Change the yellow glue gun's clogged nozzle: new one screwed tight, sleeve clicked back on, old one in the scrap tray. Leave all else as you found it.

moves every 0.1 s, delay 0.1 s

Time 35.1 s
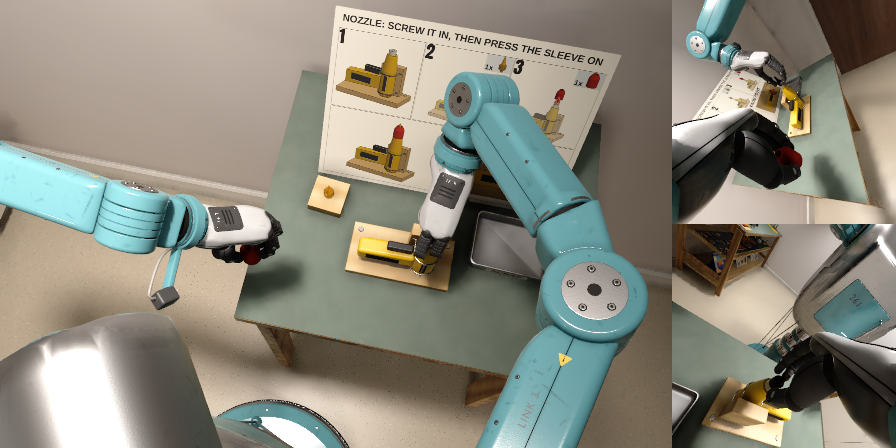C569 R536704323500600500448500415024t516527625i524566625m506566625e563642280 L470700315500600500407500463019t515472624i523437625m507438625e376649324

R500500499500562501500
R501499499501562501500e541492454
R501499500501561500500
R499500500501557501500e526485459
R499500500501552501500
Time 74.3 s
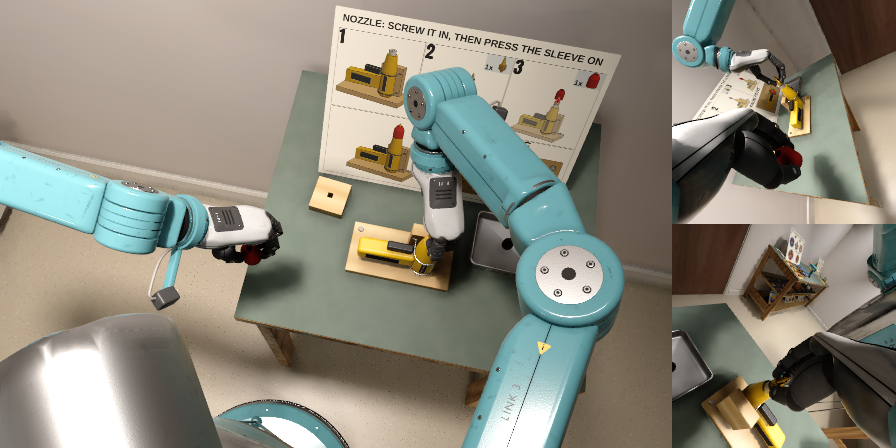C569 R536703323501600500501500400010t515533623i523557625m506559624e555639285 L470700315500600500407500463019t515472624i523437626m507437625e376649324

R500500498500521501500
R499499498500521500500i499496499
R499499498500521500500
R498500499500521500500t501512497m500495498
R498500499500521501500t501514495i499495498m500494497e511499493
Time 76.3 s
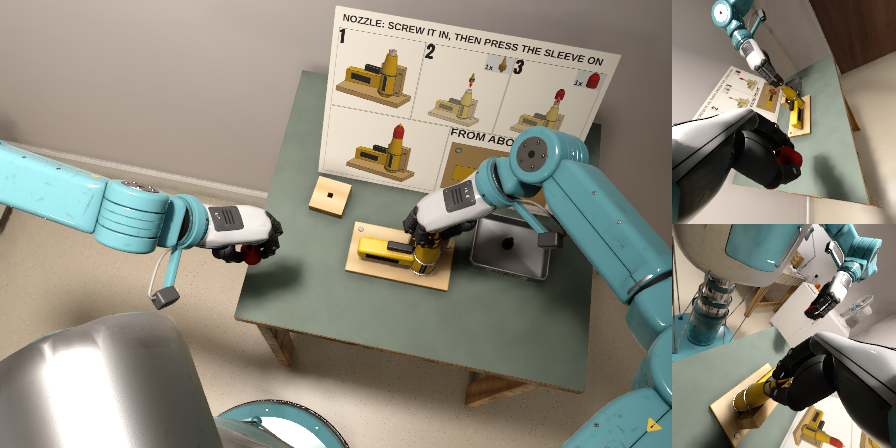C569 R536703322501600500400501494010t513533624i524556624m507559625e581638263 L470700315500600500407500463019t515472624i523437626m507437625e376649324

R497500500500521501500e508493487
R497500501500521501500i499495498
R498500502500521500500
R500500503500521500500
R501501503500521500500
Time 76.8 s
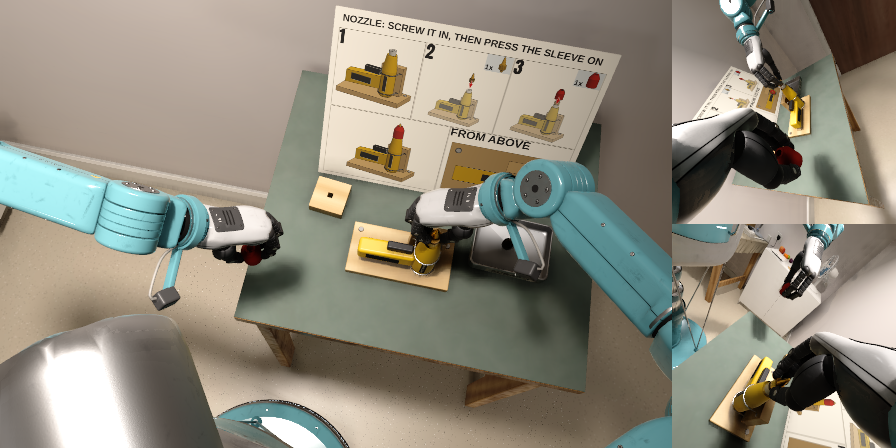C569 R536703323500600499407500536010t514532624i523556624m507558624e586634255 L470700315500600500407500463019t515472624i523437626m507437625e376649324

R502501502500521500500
R503501501500521500500e502486492
R503501501500520500500
R502501501501519499500
R501501501501519499500
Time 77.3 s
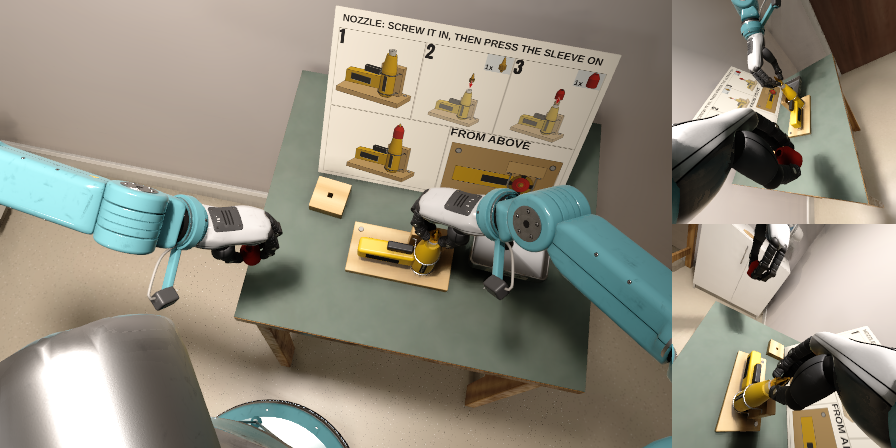C569 R536703323500600500426500567010t515533624i523557625m507558625e586627251 L470700315500600500407500463019t515472624i523437626m507437625e376649324

R501501501500518499500e491474503
R500501501500518500500
R500501500500519500500e483469509
R500502499499520500500e490483505
R499502499499521500500t501513496i499495499m499494497e504507498
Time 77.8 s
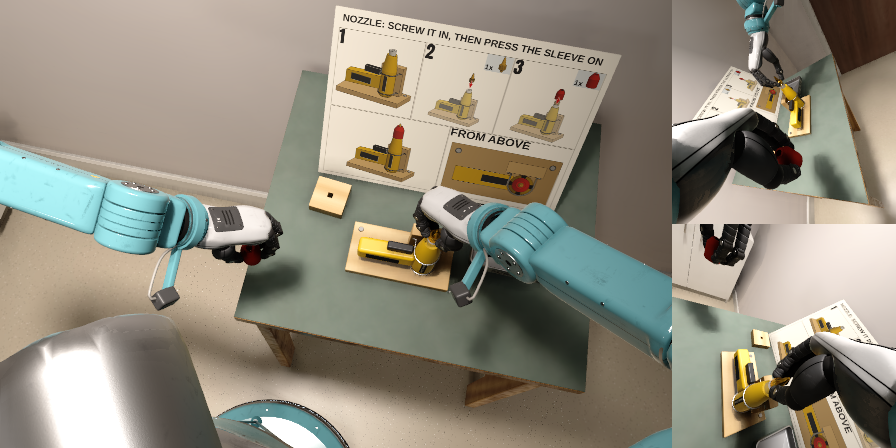C569 R536703323500600500449500586010t515533624i523557625m507558625e582615252 L470700315500600500407500463019t515472624i523437626m507437625e376649324

R500502499499523500500t502511497i499496499m499495497e513523493
R500502500500525500500t503513496m499493497e514528494
R500502500500525499500t503514495i499494497m500492496e511530498
R500501500500531500500t503515495e506528505
R501502500499544500500i499494498
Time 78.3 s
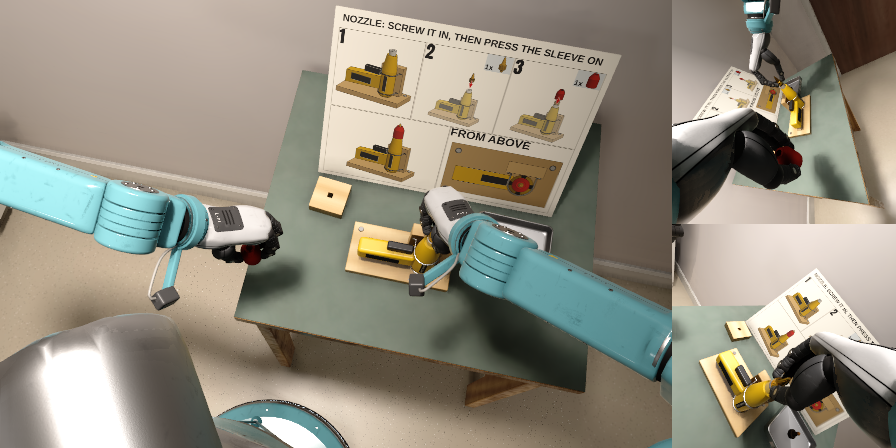C569 R536703323500600500495500600010t514533624i523557624m507559624e586627251 L470700315500600500407500463019t515472624i523437626m507437625e376650324

R500501500499556500500
R500501500500562499500
R500501500500563499500e466504546
R500501499500563500500e462502543
R500501499499563500500e461502538
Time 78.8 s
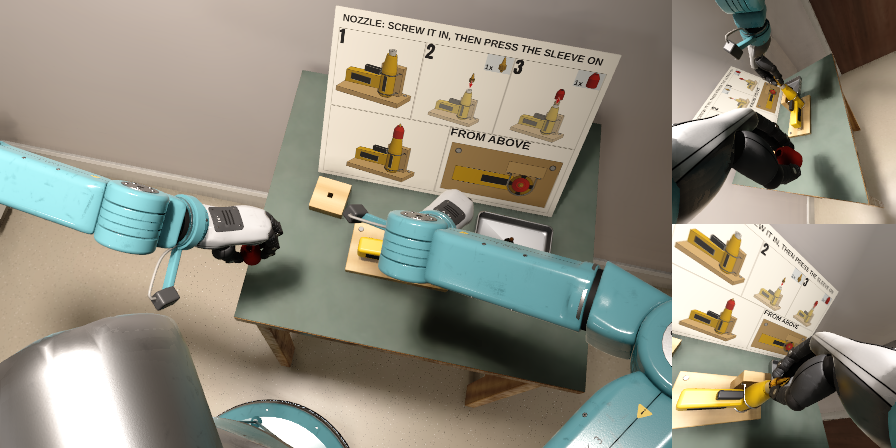C569 R536703323499600501584501554010t515533624i523557625m507559624e572630271 L470700315500600500407500463019t515472624i523437626m507437625e376649324

R500501499499563499500
R500502499498563499500e464502527
R500502498498562500500e464491522
R500500499499553500500e473490514
R500498499499531500500
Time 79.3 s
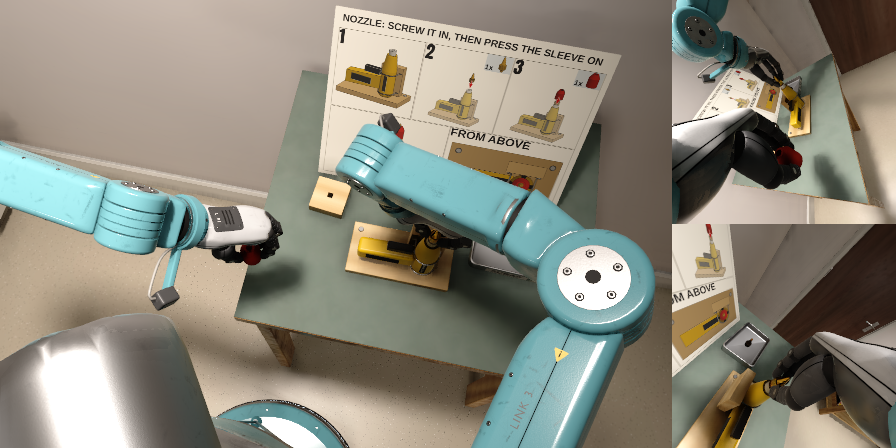C569 R536704323500600501591501459010t515533624i523557625m507559624e558630282 L470700315500600500407500463019t515472624i523437626m507437625e376649324

R500497499
hold
hold
hold
R500498499500499500500t501509497i499496498m499495498
R500497499500498500500t500502500i500499500m500499500
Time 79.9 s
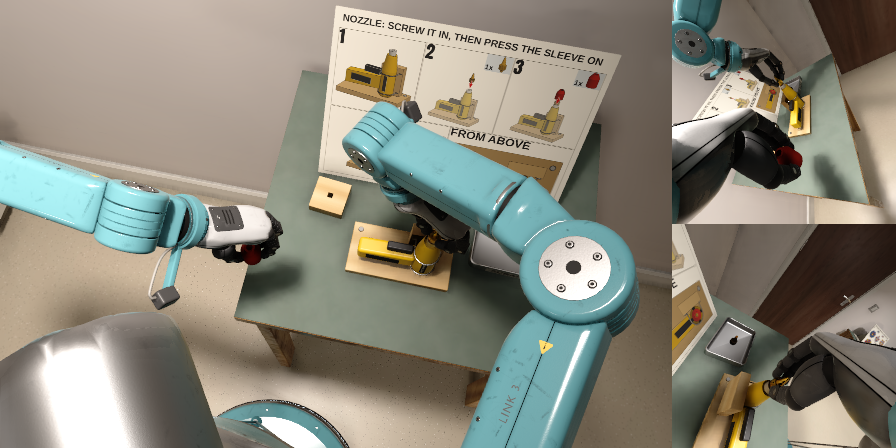C569 R536703323500600500583500445010t515533624i523557625m507559624e554629284 L470700315500600500407500463019t515472624i523437626m507437625e376649324

R500497499500496500500t500499500i500501500m500501500
R500498499500493500500t500499500i500502500m500502500
R500499499500486500500t500499500i500502500m500503500
R500500500500477500500t500498500i500503500m500503500
R500500500500463500500t500497500i500503500m500504500e511486490
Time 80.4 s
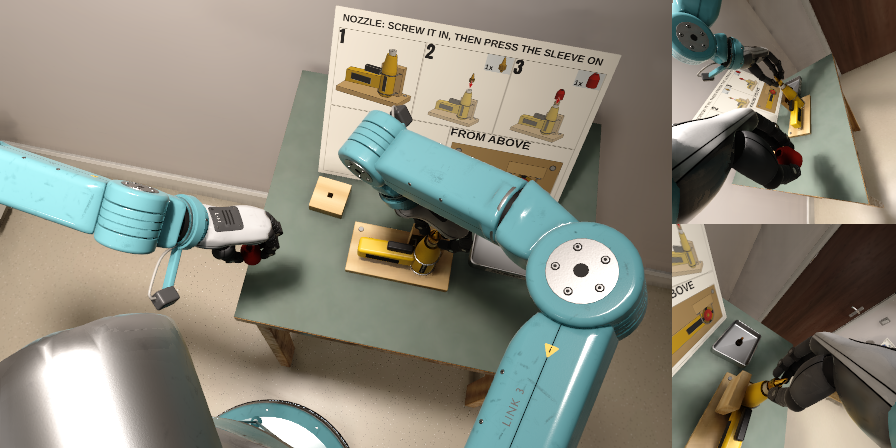C569 R536703322500600500593500463016t515530624i524560625m507562625e556627283 L470700315500600500407500463019t515472624i523437626m507437625e376649324

R500501500500450500500
R500501499500443500500t500499500i500504500e522483480
R500501499500441500500m500502500
R499500500500441501500i500503500m500502501
R499500500500442501500
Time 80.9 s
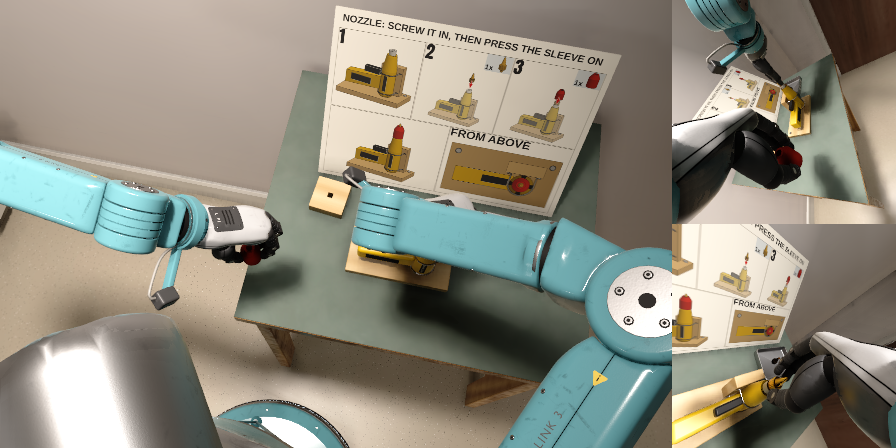C569 R536703322500600500588500548022t515528624i524565625m507565624e565621275 L470700315500600500407500463019t515472624i523437626m507437625e376650324

R500501499500442501500e543512457
R501501500500442500500e542520454
R502501500500444500500
R501501500500447501500e519500467
R501500501500456501500
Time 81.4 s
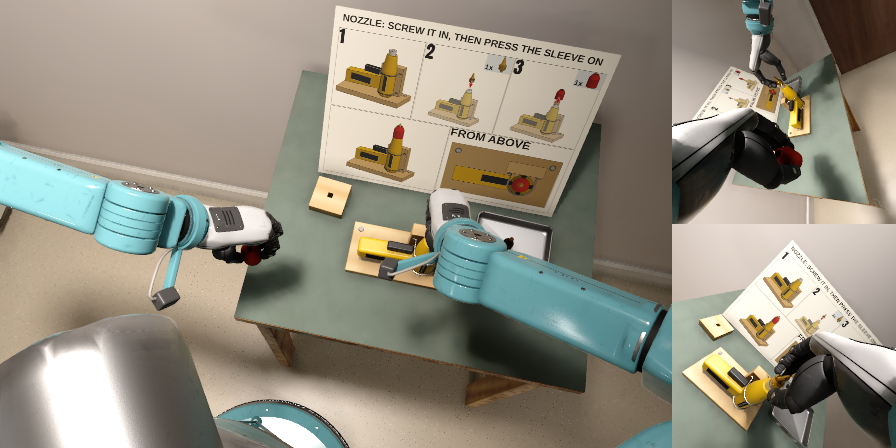C569 R536704322501600499495501600023t515528624i524566625m507566625e585625252 L470700315500600500407500463019t515472624i523437626m507437625e376650324

R501499501501466501500
R501500501500473501500
R502500502500475501500
R501500502500474500500e504511499
R500500502501472500500e511532496
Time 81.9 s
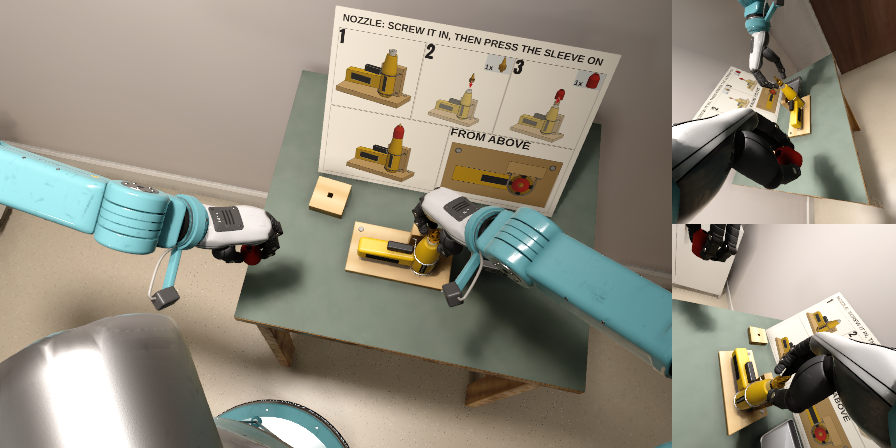C569 R536703323500600499445501584023t515528624i524566625m507566625e586623250 L470700315500600500407500463019t515472624i523437626m507437625e376649324

R500501500500470500500t500499500e510543498
R500500499500468500500e506541501
R500499500500463500500e499534509
R500501499500453500500
R500502500500445500500
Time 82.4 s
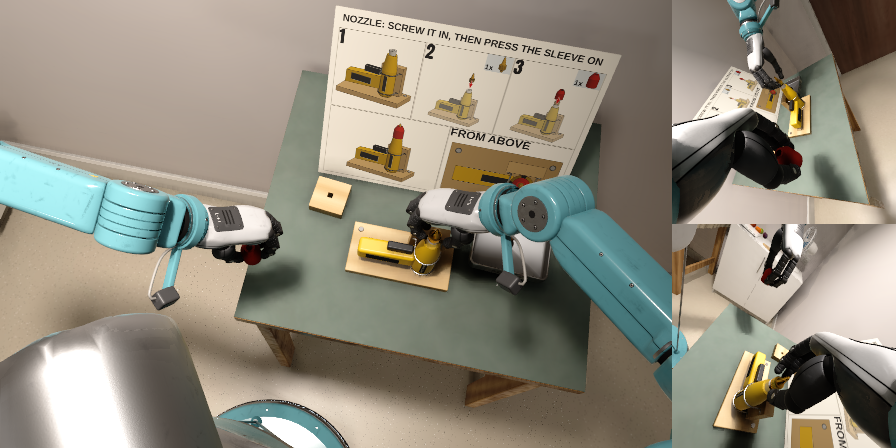C569 R536703322501600499410501543024t515527624i524566625m507566625e588639250 L470700315500600500407500463019t515472624i523437626m507437625e376649324

R500501501500441500500
R499501501500440500500e466507546
R499500500500440500500
R500500500500441499500e459496541
R500501501501441498500 Lt501481494
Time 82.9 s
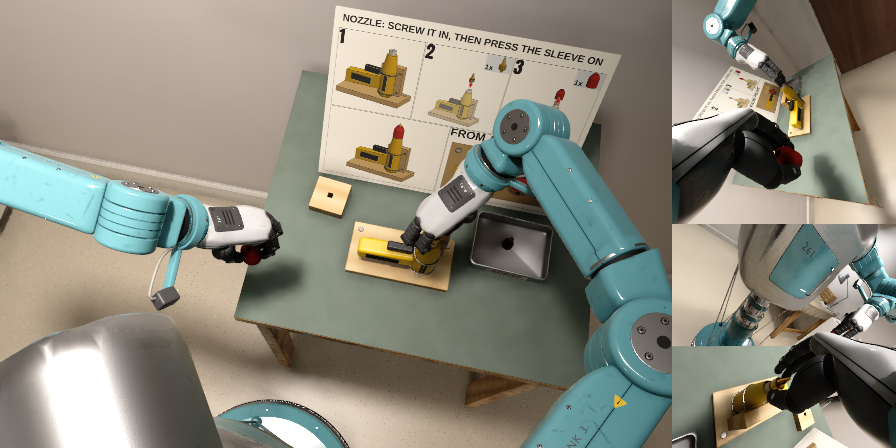C569 R536704322499600500417499444024t515527624i524566625m507566625e574646271 L470700315500600500407500463019t515472624i523437626m507437625e376650324

R500500501501441498500e462492529
R500500501500440498500
R501499501500447498500
R501500501501460498500e486491508
R502500500501474498500
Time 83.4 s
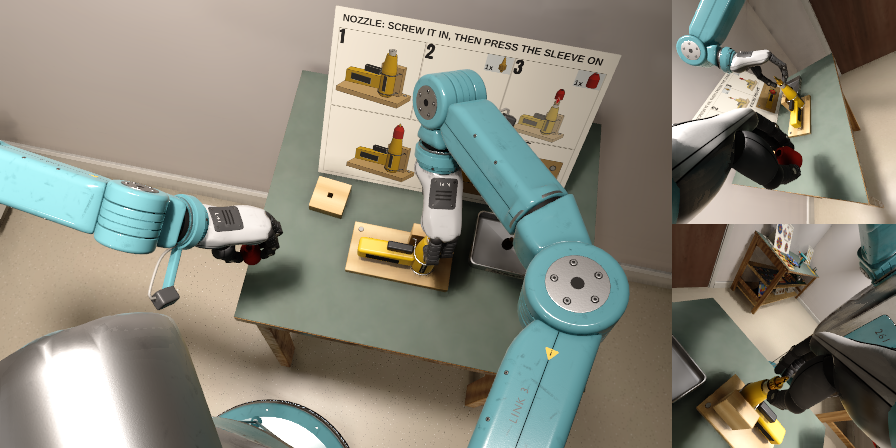C569 R535704322499600499501499400024t515527624i524566625m507566625e557644284 L470700315500600500407500463019t515472624i523437626m507438625e376649324

R501500500501486498500e495489503
R501500501500494499500
hold
hold
hold
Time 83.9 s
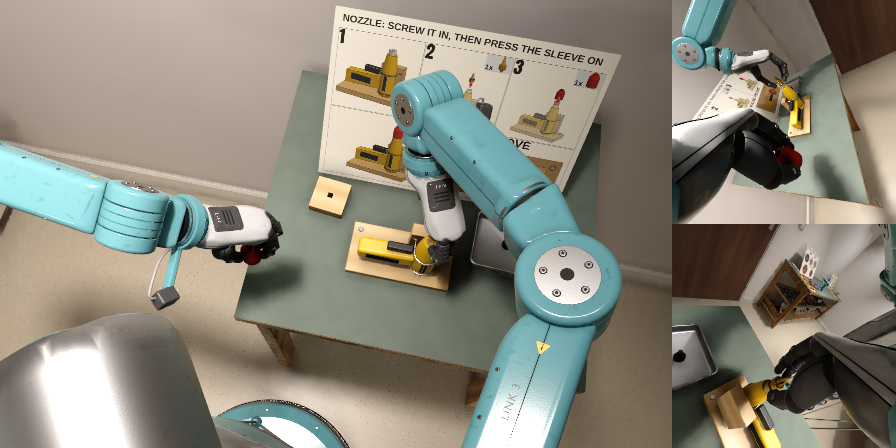C569 R536704322500600500520500402024t515527624i524566625m507566625e555640285 L470700315500600500407500463019t515472624i523437626m507438625e376649324

Rt500505500i500496500m500495500
hold
Ri500496500m500494500
Rt500504500i500496500m500494500
Rt500499500i500496500m500494500
Ri500496500m500497500
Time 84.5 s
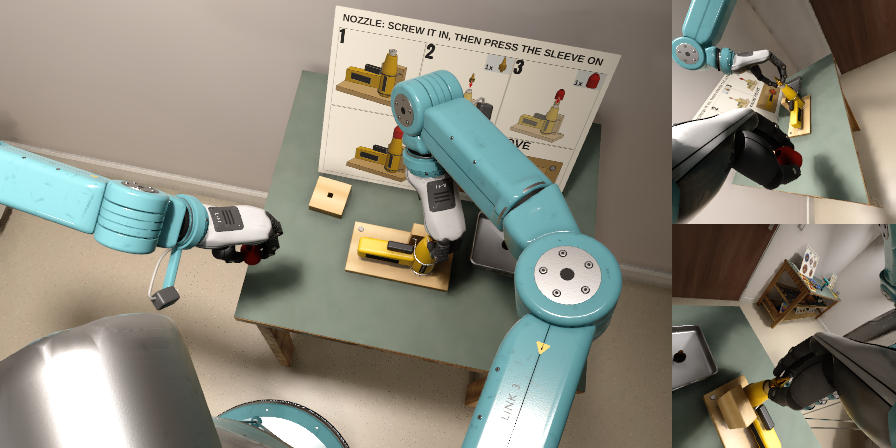C569 R536704322500600500520500402013t515531625i524560625m507559626e555640285 L470700315500600500407500463019t515472624i523437626m507438625e376649324

R500501500500511500500i500495500m500500499
R500501500501533500500i500495500e508504497
R500501500501551500500t501506499i500498499m499495498
R500500501500558500500t501512497i499497498m499492498e524504485
R500501501500559501500t501515496i498495497m499491497
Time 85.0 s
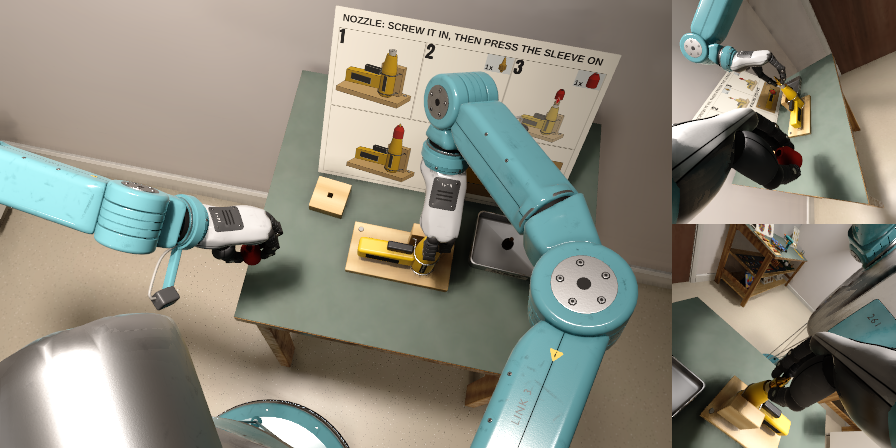C569 R536704322501600500460501408011t515531624i524557625m506558626e561642281 L470700315500600500407500463019t515472624i523437626m507438625e376649324

R500501500500559501500t501515495i498494497m500491496
R500500500500559501500t501515495i498492497m500490495e541498463
R500500500500559500500
R500500500500559500500e536491457
R501500500500559500500
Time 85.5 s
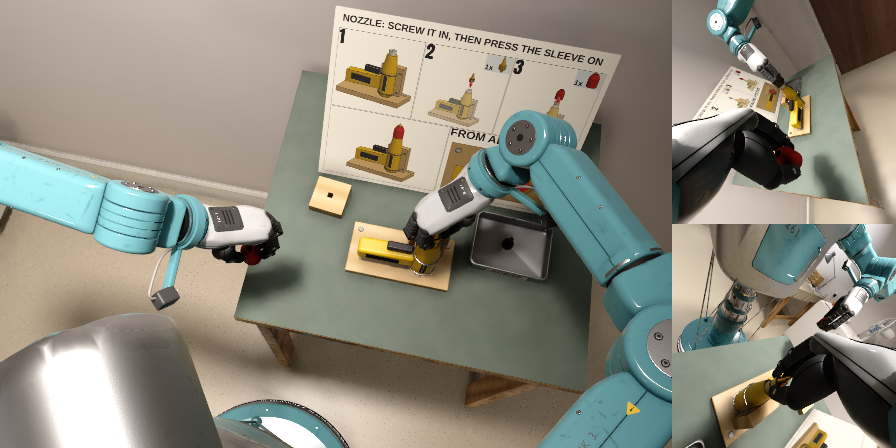C569 R536704323501600499401501490010t515532624i524557625m507557625e580640264 L470700315500600500407500463019t515472624i523437626m507438625e376649324

R501500500501556501500e524485461
R501500500501548501500
R501500499501542500500
R501500499500538500500
R501500499500533500500
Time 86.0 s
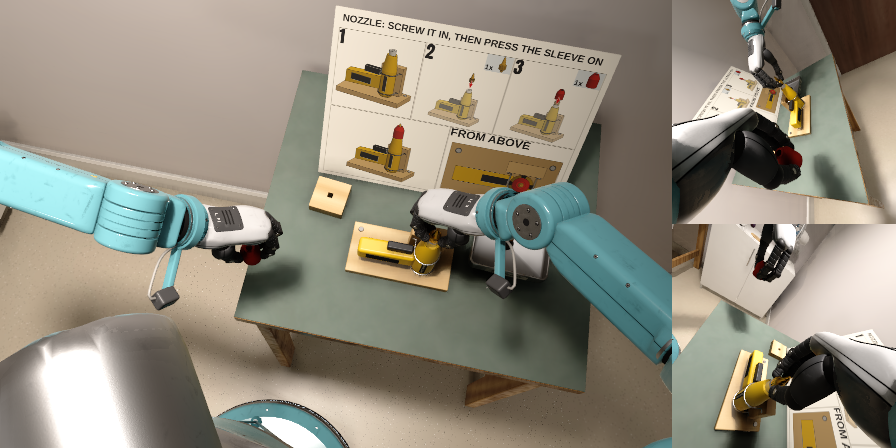C569 R536704323500600499423501564010t515533624i524557625m507557625e588634251 L470700315500600500407500463019t515472624i523437626m507438625e376649324

R501500499500530500500e498483497
R500500498500529499500e502499496
R500501498500532499500e505517495 Le500501500
R500501499500538499500e506530498
R500500499500544499500i499493497e501529507
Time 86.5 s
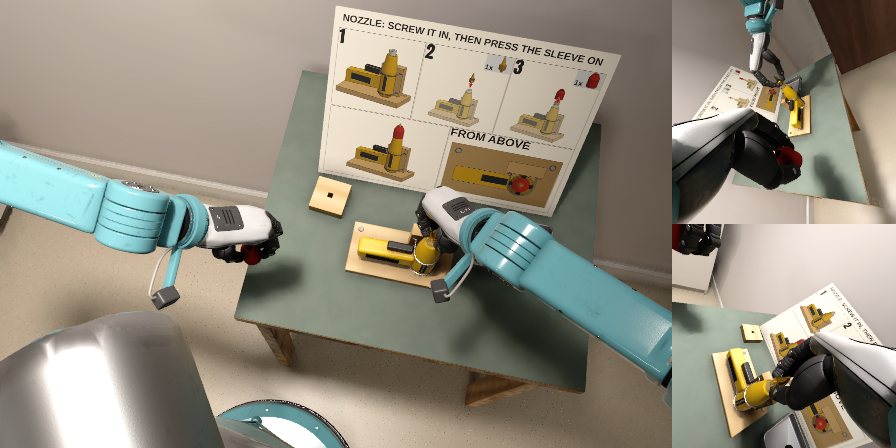C569 R536704323499600499469501595010t515533624i524557625m507558626e588630248 L470700315500600500407500463019t515472624i523437626m507438625e376650324

R500500499500550499500
R500500499500555499500
R500500499501559499500e475504543
R499500499501560499500e468499547
R499500499500559499500
